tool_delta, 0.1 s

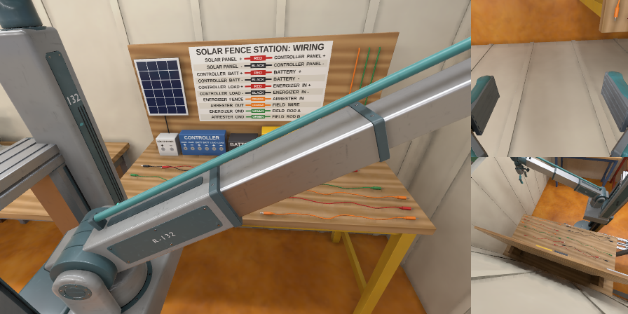R 545 254 356, 0 100 0, 12 0 99, 96. Base. Camera 673, -3 54 84, 100 5 0

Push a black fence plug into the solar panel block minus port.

R500500500500500500460
